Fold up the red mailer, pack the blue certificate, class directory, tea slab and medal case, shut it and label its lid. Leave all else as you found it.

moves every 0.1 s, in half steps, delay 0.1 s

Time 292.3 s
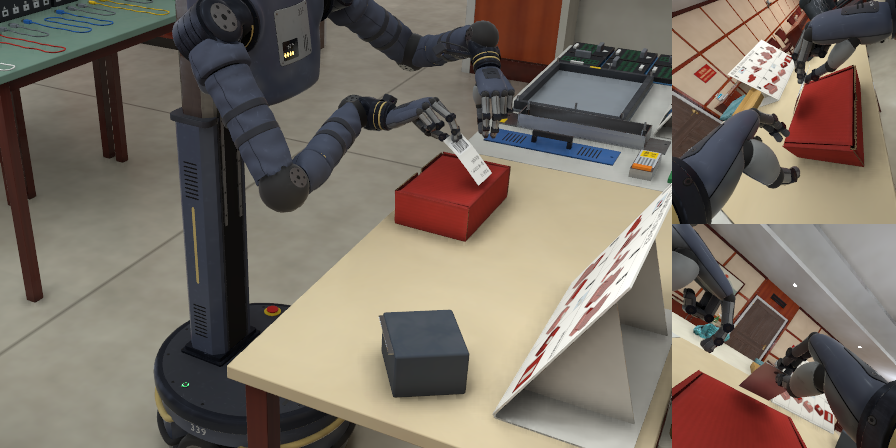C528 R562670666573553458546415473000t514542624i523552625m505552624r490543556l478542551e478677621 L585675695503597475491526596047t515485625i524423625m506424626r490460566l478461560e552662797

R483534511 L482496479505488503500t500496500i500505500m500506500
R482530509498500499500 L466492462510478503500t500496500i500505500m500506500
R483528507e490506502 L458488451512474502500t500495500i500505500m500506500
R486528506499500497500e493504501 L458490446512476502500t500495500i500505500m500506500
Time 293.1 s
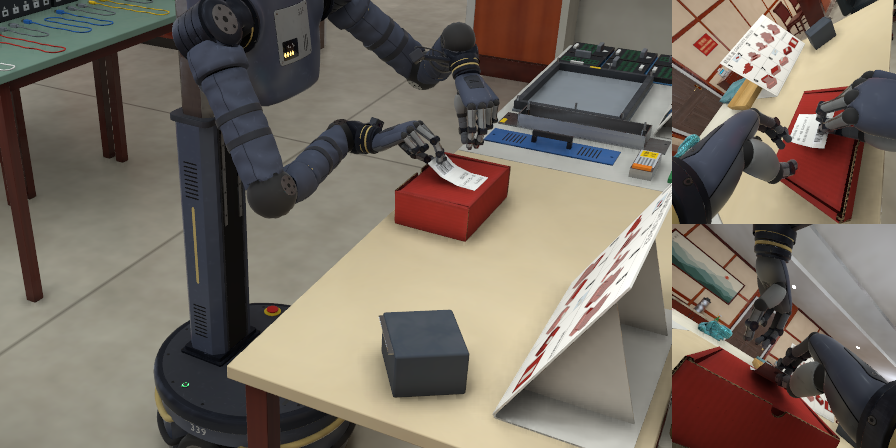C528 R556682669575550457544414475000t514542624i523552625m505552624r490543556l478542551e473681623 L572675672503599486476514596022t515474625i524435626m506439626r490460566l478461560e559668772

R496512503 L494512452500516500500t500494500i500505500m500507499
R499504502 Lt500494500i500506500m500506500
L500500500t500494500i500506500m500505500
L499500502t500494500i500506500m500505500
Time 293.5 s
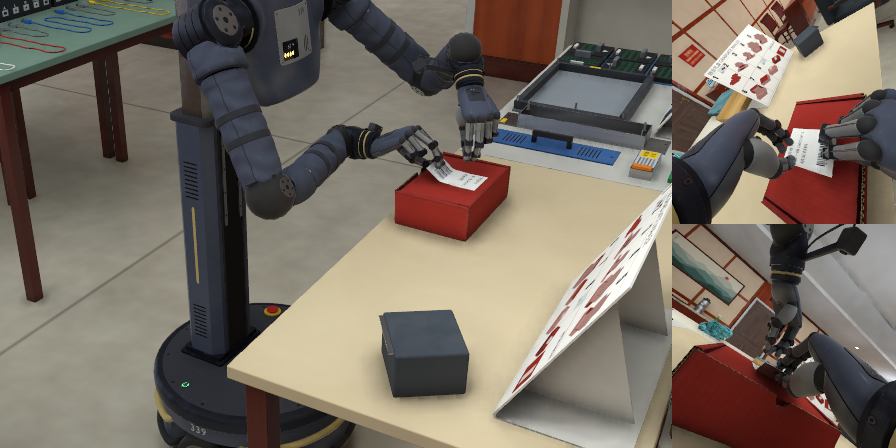C528 R556684669575550457544414475000t514542624i523552625m505552624r490543556l478542551e472681624 L572677666502599487483514598009t515467625i524441626m506446626r490460566l478461560e560668766

Lt500494500i500506500
L499502497t500494500i500506500m500502500
L491514484t500494500
L484526471t500490497i498506498m500504498l500500499
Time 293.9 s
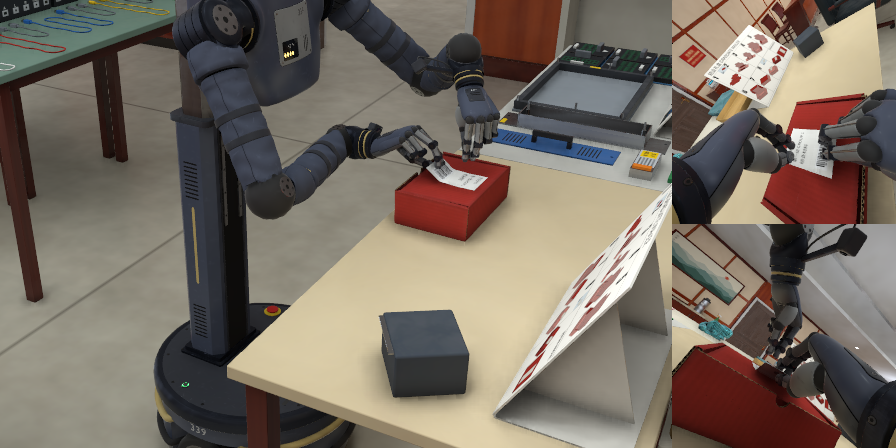C528 R556684669575550457544414475000t514542624i523552625m505552624r490543556l478542551e472681624 L571677665502599486483514598000t515461625i524448626m506450626r490460566l478461560e559669766

L484532474t501485494i498508497m499506496r500499498l501500498
L491534486t502482492i497508496m499508495r500500497l501500497
L496530495t503473487i496513494m498512493
L498524499t504469483i495516492m498514491r500500497l500500498
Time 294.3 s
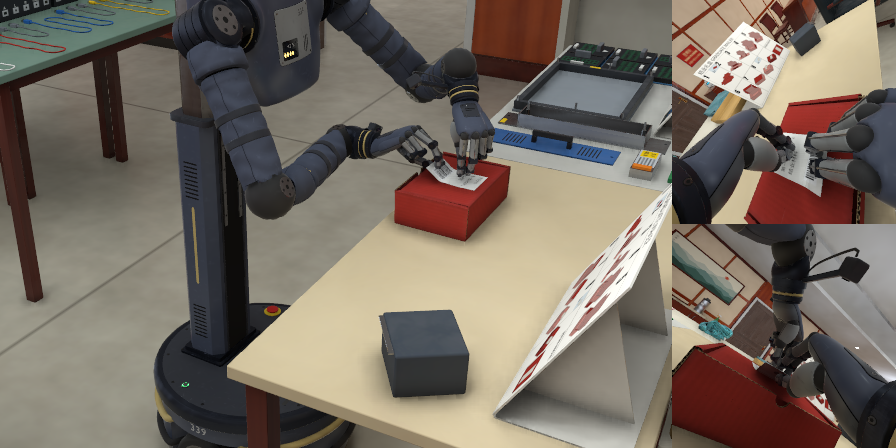C528 R556684669575550457544414475000t514542624i523552625m505552624r490543556l478542551e472681624 L569685661502599486483514598000t515456624i522450625m507451624r491460563l479461557e556672764

L500522500r500500497l500500498
L499524502t503474487i497514493m497511493l500500498
L500524500t504469482i495517491m497515491r499500497l500499498
Rt500518493i498490496m500491495 Ll501499498
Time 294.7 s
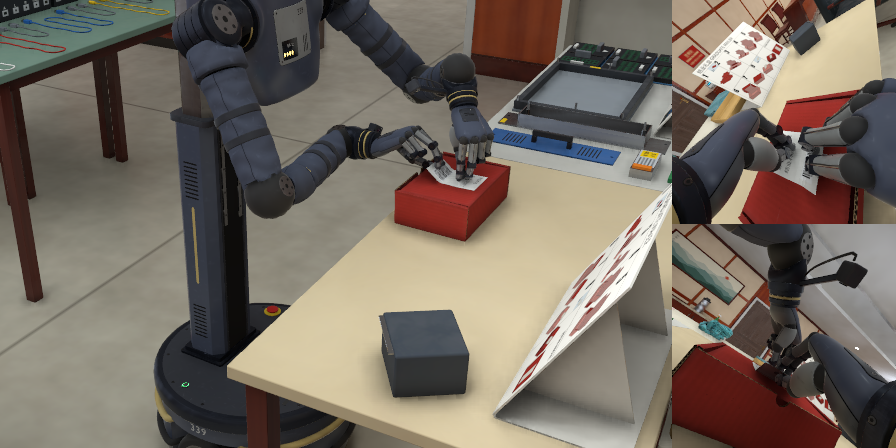C528 R556684669575550457544414475000t514541624i523552625m505552624r490543556l478542551e472681624 L569686661503599485483515597000t516454623i524450625m506451624r491460561l479461555e556673764

L501522498r500499497l500499498
Lr500499498l500499498
hold
Lt505471484i496517492r500499499l500499499
Rt500514494i498493497m501493496 Ll500499499
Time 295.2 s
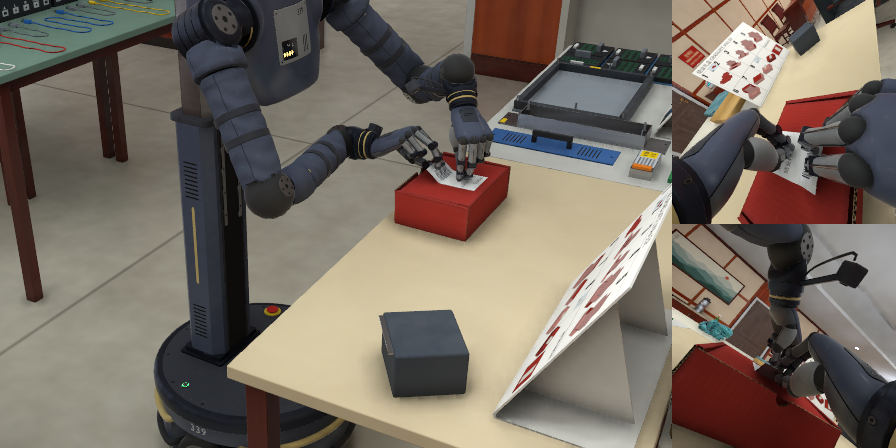C528 R556684669575550457544414475000t514541624i524551625m505552624r490543556l478542551e472681624 L568686661502599485483515597000t515453622i523450625m506452624r490459557l478458551e556673765

Rt500505498i499498499m500498499 Lt504472484i496516492m499513492r500499499
Rt500499500i500501500m500501500 Lt504475487i496514493m499511493r499498499
Rt500498500i500502500m499502500
Rt500497500i500504500m499504500 Lt504474485i495514493m499512492
Rt500496500i500505500m499505500 Lt503476486i494510495m499512493
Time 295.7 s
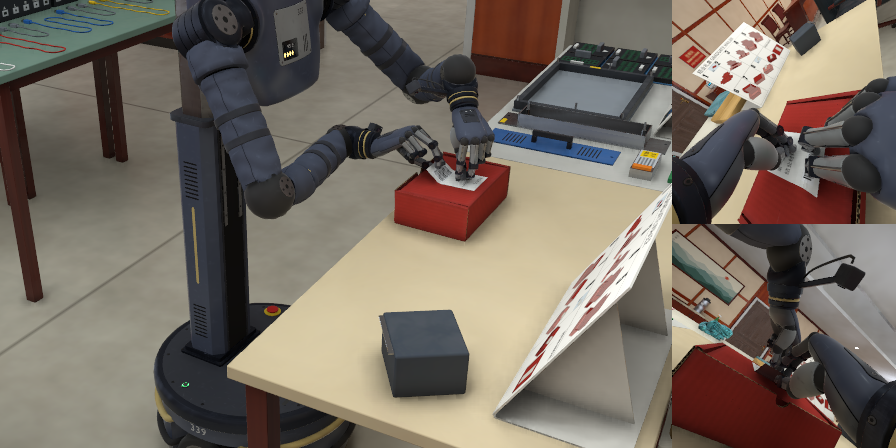C528 R556684669575550457544414475000t514538624i524553625m505553624r490543556l478542551e472681624 L569686660503599485483515597000t516450621i525454623m505453623r490457556l478458551e556673764

Rt500494500i500508501m501506501r500498504l500499501 Lt504474484i495512494m499513492
Rt501496499i500506500m502505501r500499503l501498505 L507520504i497515493
Rt501497499i500504500r500498507l500499504 L507520504t504475485
Rm501502500r500499504l500499503
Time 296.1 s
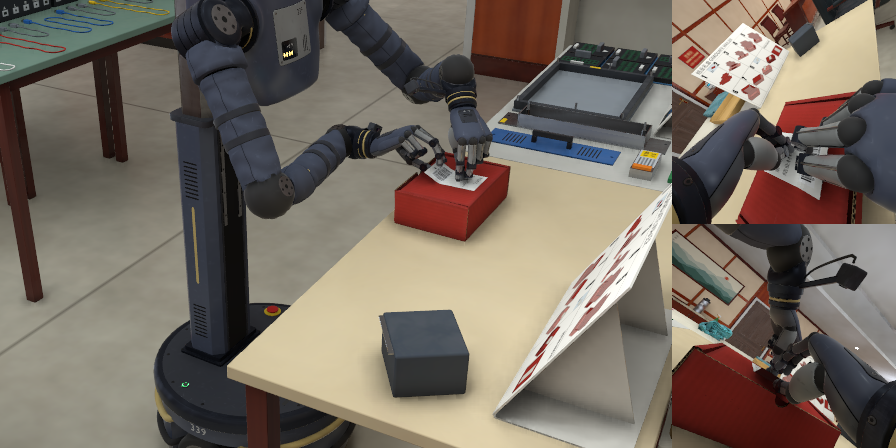C528 R556684669575550457544413475014t514531624i524560625m506560625r490541559l479540554e472681624 L568686661502599485483515597000t515450621i522453624m505453623r490457556l478458551e555673764

R499500502t501499500l500500502 Li497514493m499512493
R493500505t502500500r500500502 Lt504476486i497513493
R485500510l500500502
R478500516r500500502 Lt504477486
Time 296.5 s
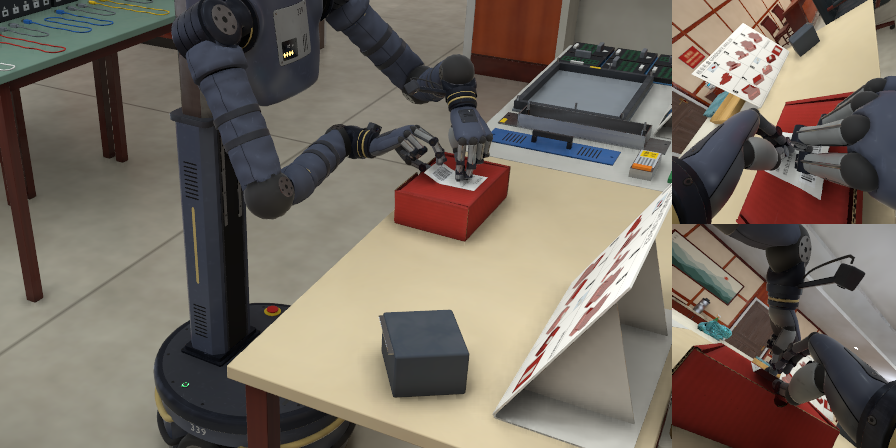C528 R555684669575550456543413475015t515531624i524561625m506561625r490540563l478540557e472681624 L568686661502599485483515597000t515450621i522453624m505453623r490457556l478458551e555673764

R472498519r500500502l500500502 Lt504475485i496514493
R469496520r500500502e480514512
R470496518t500501500l501500501e471520516 Li496513493
R478498516t499502499l501499501e477516513 L504520500t503477487i496510495m499511494
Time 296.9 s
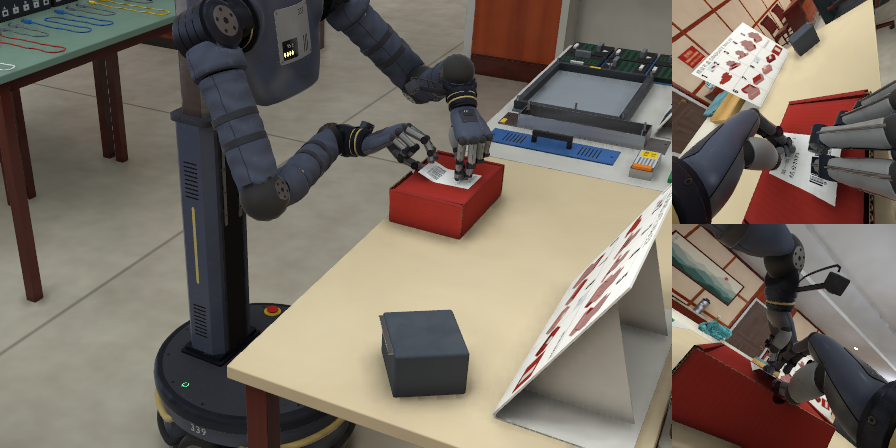C528 R550684672575550456544413476016t516530625i524561625m506561625r490540566l478540559e468684626 L568686661502599485483515597000t516450621i524455624m506453623r490457556l478458551e555673765

R488498510 Lt503478487
Rt499501500 Lt504475485i496513493m499512492
Li498515493
Lm500512493
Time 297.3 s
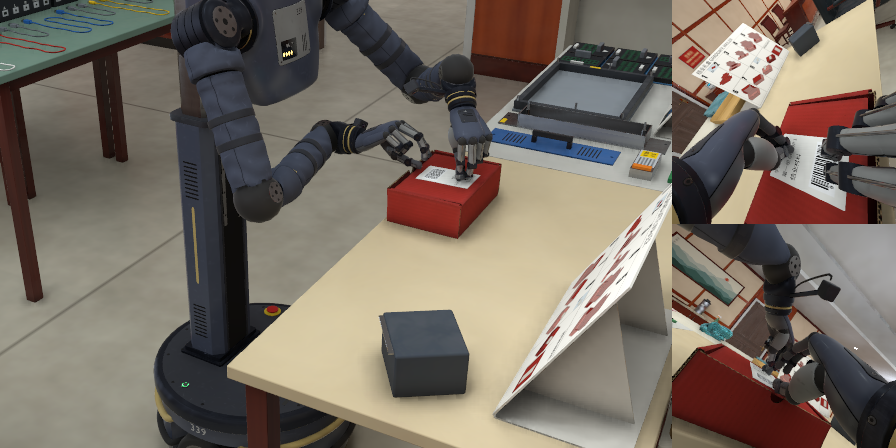C528 R548683674575550457544414475014t515532624i524561625m506561625r490540566l479539560e467685627 L568686661502599485483515597000t515450621i523454624m505453623r490457556l478458551e555673764

Li496513494
R502502496 Lt504476486i496512493
R505504496 Lt504478488i496511494m500511494
Lt504479488i496510494m500510494
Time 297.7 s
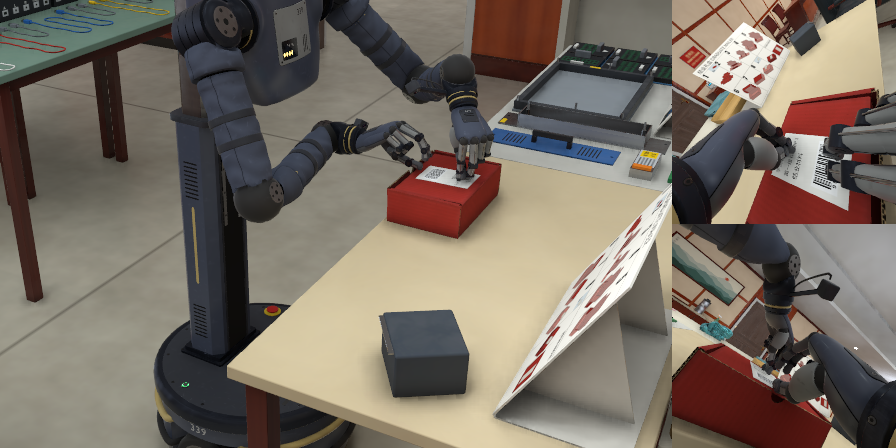C528 R548683673575550457544414475014t515532624i524561625m506561625r490540566l479539560e467685627 L569686661503599485483516597000t515449621i524455624m505454623r490457556l478458551e556673764

Lt504478487m500511493
Lt504477486m500511493
Lt504477486i495510495m500512493
R494496490 L498514504
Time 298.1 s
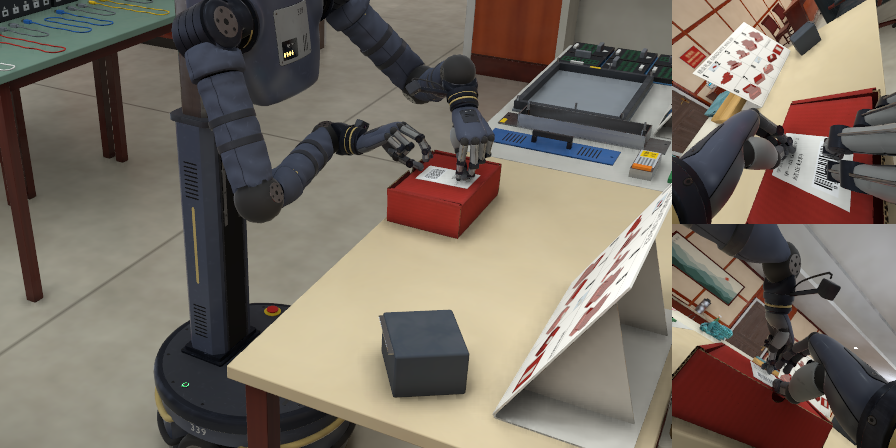C528 R548684673575550457544414475014t515532624i524561625m506561625r490540566l479539560e467685627 L569686660502599485483516597000t515445619i523455623m505459620r490457556l478458551e556673764

R483488473 L500504504m500506497
R477484458 L505494503i497513494
R474482455 L504484500i498514493
R474482446502494501500 L486480509
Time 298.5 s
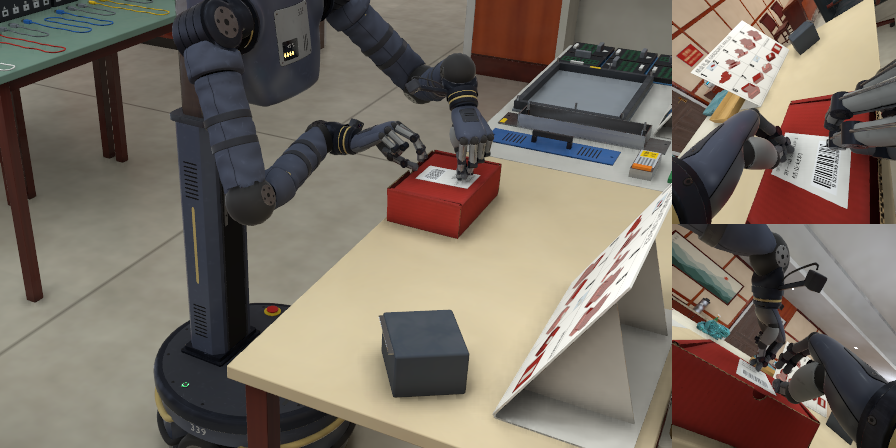C528 R545681667575551457544414475014t515532624i524561625m506561625r490540566l479539560e463684622 L569686661502599486483514598000t514445619i522454624m505461619r490457556l478458551e556673764

R480482426503486504500e454446408 L460488524500498500500t505482489i496512494m500504498
R486482411503478506500e445420390 L454500528500496500500t505481488i497512493m500504497
R488484408503476508500e432406394 L466510521t505482489i496512494
R490484407503476508500 L483516511i496511494
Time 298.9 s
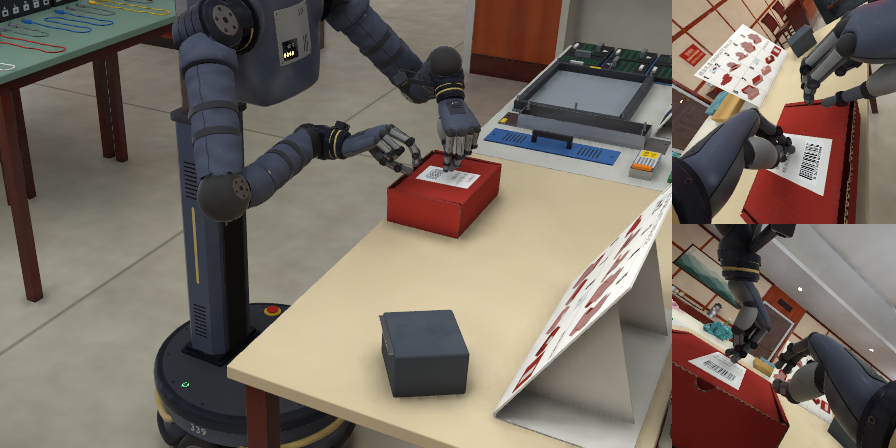C528 R540677648578555469551416480014t515532624i524561625m506561625r490540566l479539560e449667598 L561684666503599486481514597000t515444619i523455623m505460619r490457556l478458551e554674768

R490482409503476508500 L493516505t505481488i496512494
R488482408503476508500 L497514501i495511494
R488482408504476509500 L500514500
R486486420503480508500 L494504503i496511494
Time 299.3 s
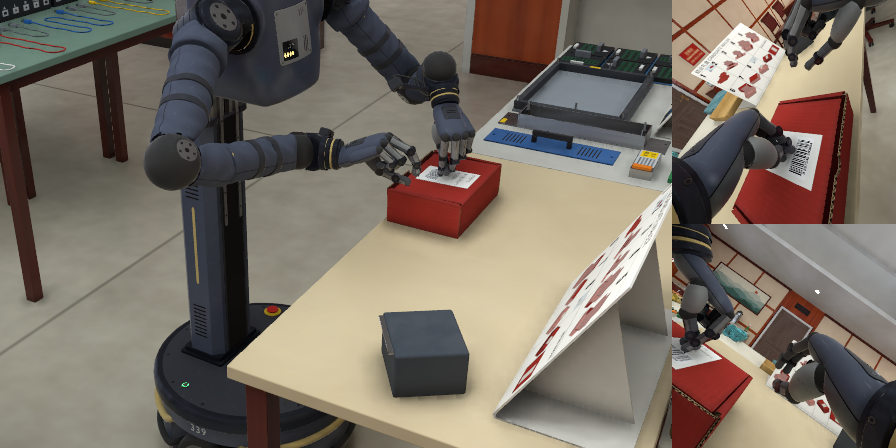C528 R538674631578559482558420488014t515532624i524561625m506561625r490540566l479539560e434649586 L560687666503599486481515597000t515444619i523456623m505460619r490457556l478458551e553675769

R484490444501486503500 L483490511i495509495
R484492462500492500500 L473486517i496510495
R481492467500492500500 L461496522
R481492467500492500500 L465512520
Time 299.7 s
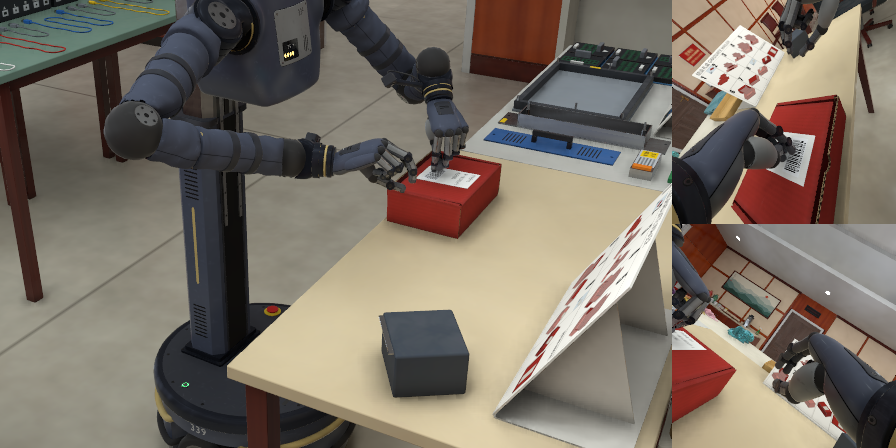C528 R535671620578562491561421493014t515532624i524561625m506561625r490540566l479539560e420634584 L556685669503599486481514597000t515443618i523455623m505460619r490457556l478458551e552675771

R482492466500494500500 L482518509i497513494
R487496473500494500500 L495516502i497513493
R494500486 Li497513493
L500512500i496511494
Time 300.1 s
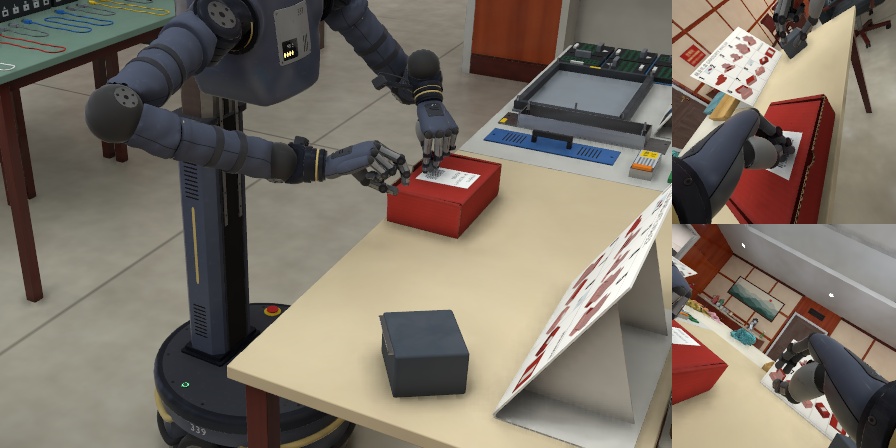C528 R531670613579562495561421496014t515532624i524561625m506561625r490540566l479539560e413627584 L552687671503599485481515597000t515443618i523456623m505460619r490457556l478458551e550677774

Li496510495
L499510502
Lt504483489
R502500501
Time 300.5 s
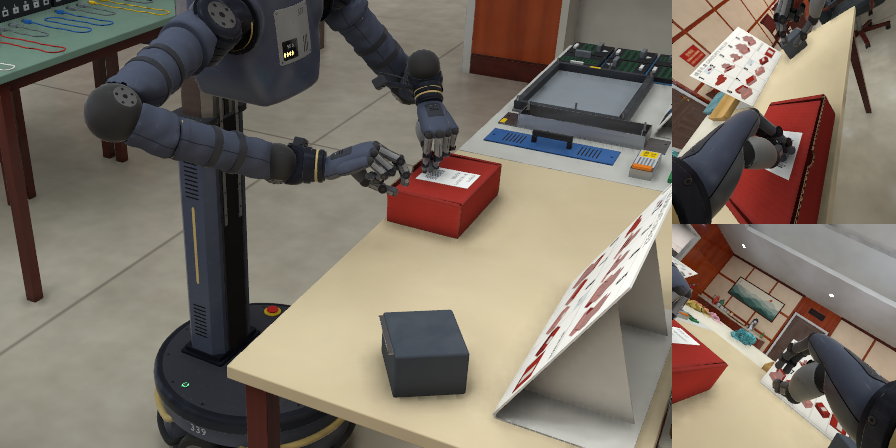C528 R531670613579562495561421496014t515532624i524561625m506561625r490540566l479539560e413627584 L552687671503599485481515597000t515442618i523456623m505460619r490457556l478458551e550677774

R502498501
hold
hold
hold
R500500500t500491500i500509500m500509500 L501488503t504489493i498506497m500501499
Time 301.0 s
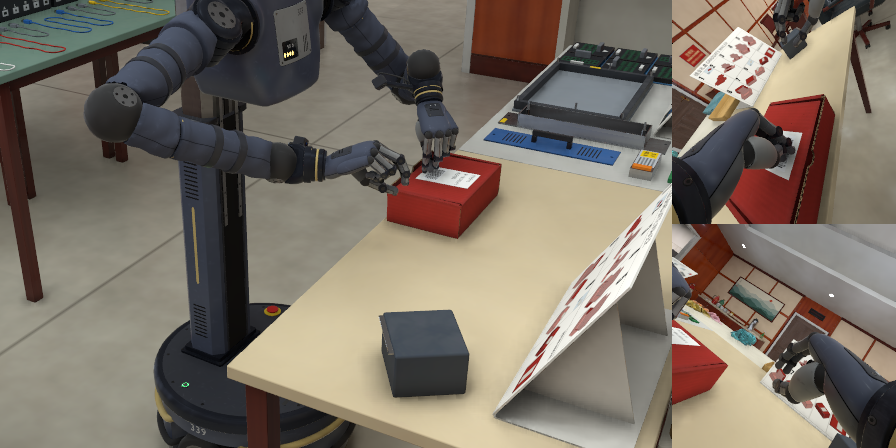C528 R531670614579562495561421496014t515532624i524561625m506561625r490540566l479539560e413627584 L552687671503599485481515597000t515442618i523456623m505460619r490457556l478458551e550677774

Rt500483500i500517500m500517500 L507466508t501512503i501489502m501483505r500500503l500500502
Rt500477500i500522500m500521500 L529458527498498499500t500538507i503469504m501464507r501504506l501503505
Ri500516500m500516500 L547464548498496499500t500546507i501463502m501460507r500502505l501503507
Rt500491500 L558472562498496499500i501470503
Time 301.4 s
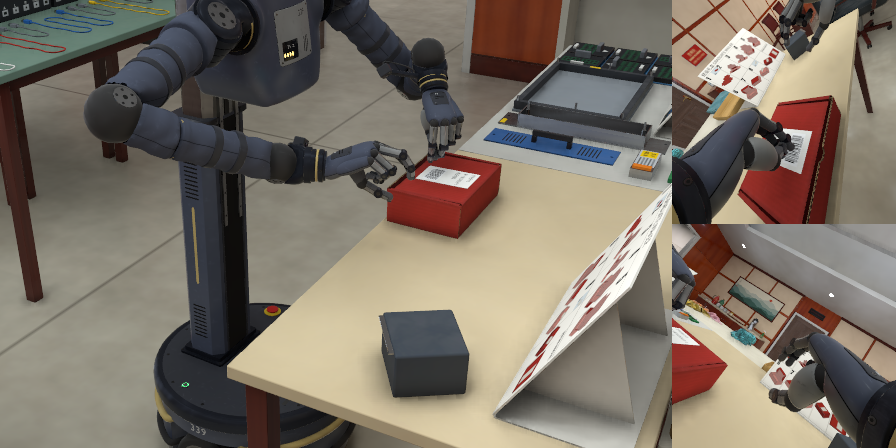C528 R531670613579562495561421496052t515513625i524581625m506580625r490540566l479539560e413627584 L556681675503599485480515597000t516444616i524447623m505453616r490459560l478460554e552674775

L562476567496496500500t498535503i499479499m501476504r500500502l500500504
L562478567496496500500t499513500i498492499m500491500r500500502
L563478565496494498500m500495500r500500502
L563480565496494498500r500500502e489464564
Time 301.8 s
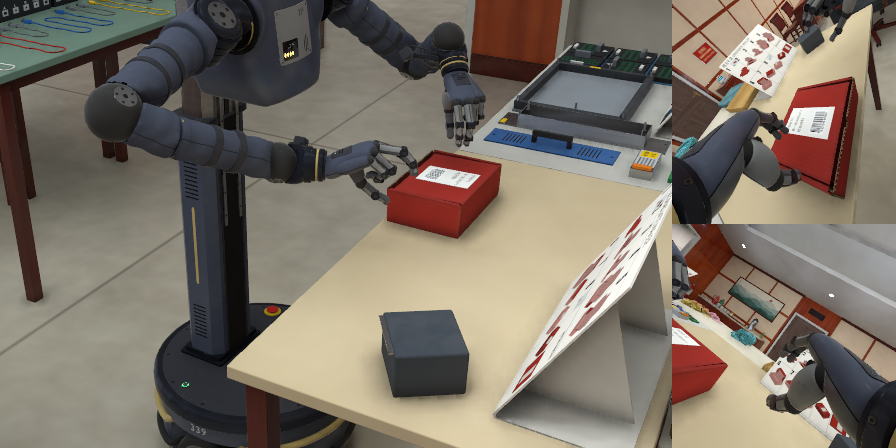C528 R531670614579562495561421496062t515508625i524585625m506585625r490540566l479539560e413627584 L570675689504598483477518596061t515491624i524415625m506416625r490459563l478461559e554666790

L563480565r500500502
L562480567498496499500
L558480562496494500500
L537486538
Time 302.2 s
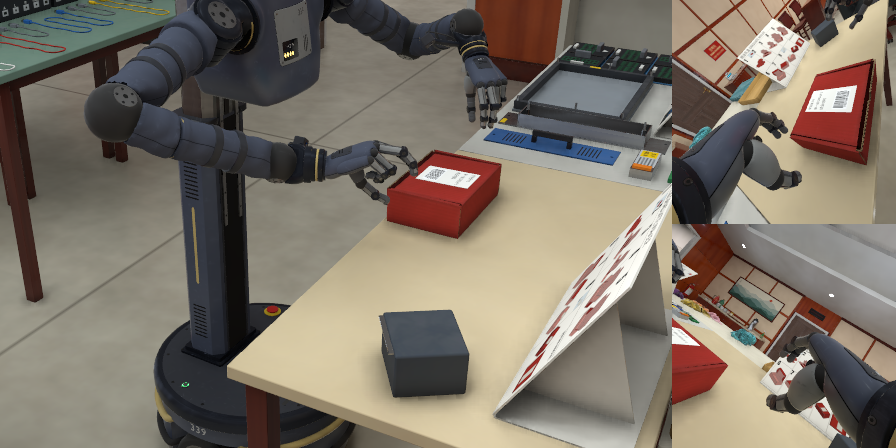C528 R531670614579562495561421496062t515508625i524585625m506585625r490540566l479539560e413627584 L585670705505598480473521594063t515492625i523414625m506415625r490459565l478461560e551655807

hold
hold
hold
hold
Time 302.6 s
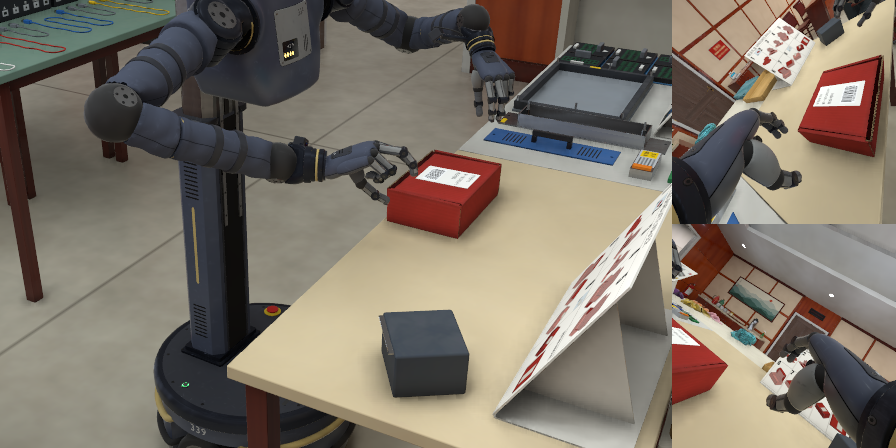C528 R531670613579562495562421496062t515508625i524585625m506585625r490540566l479539560e413627584 L587669706505598480473521594063t515492625i523414625m506415625r490459565l478461560e550654808

hold
hold
R499500502
L500500500
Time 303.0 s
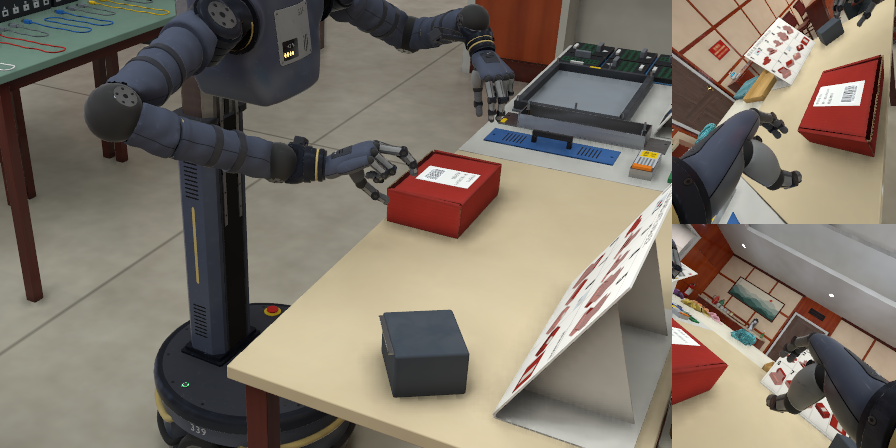C528 R531670614579562495561421496062t515508625i524585625m506585625r490540566l479539560e413627584 L586669706505598480473521594063t515492625i523414625m506415625r490459565l478461560e550654808

hold
hold
hold
hold
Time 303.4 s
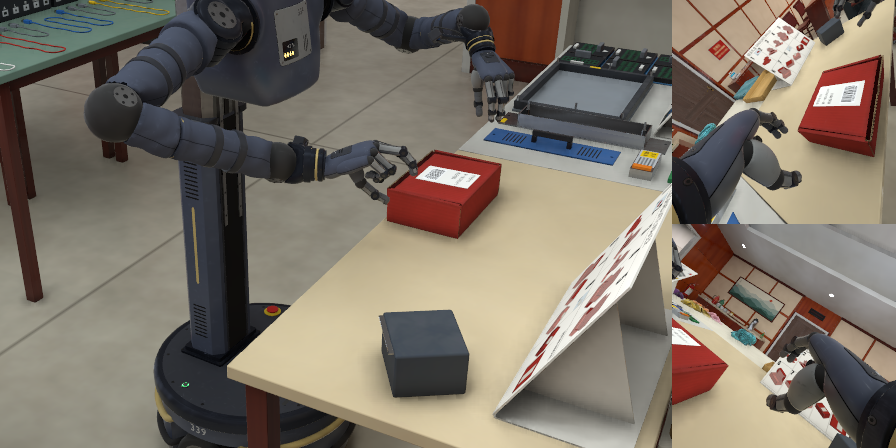C528 R531670614579562495561421496062t515508625i524585625m506585625r490540566l479539560e413627584 L587669706505598480473521594063t515492625i523414625m506415625r490459565l478461560e550654808

hold
hold
hold
hold
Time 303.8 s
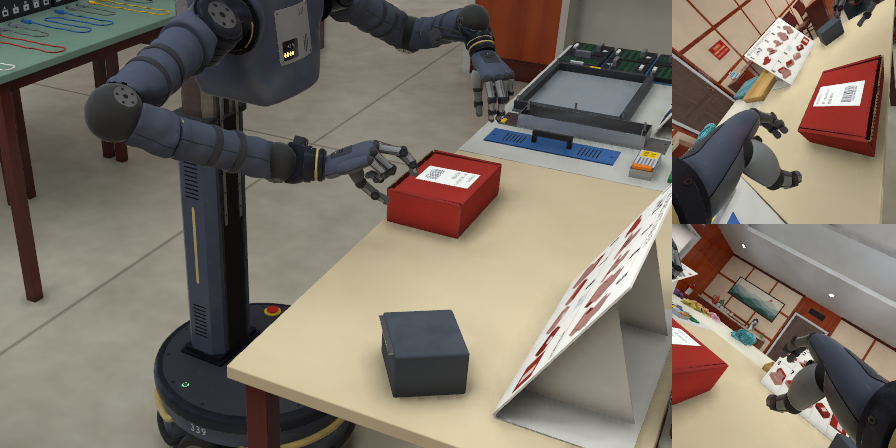C528 R531670614579562495562421496062t515508625i524585625m506585625r490540566l479539560e413627584 L587669706505598480473521594063t515492625i523414625m506415625r490459565l478461560e550654808

done
